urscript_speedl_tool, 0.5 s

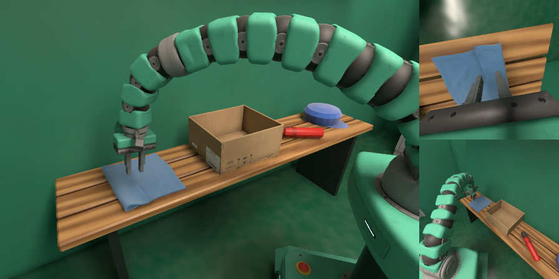R -225 437 598, -14 99 -5, -81 -14 -57, 28. Camera 542, 1 48 88, 100 -1 0

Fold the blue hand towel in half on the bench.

speedl(in_tool([-0.077, 0.028, -0.008, 0.26, -0.08, -0.01]), a=5)
rq_move(191)
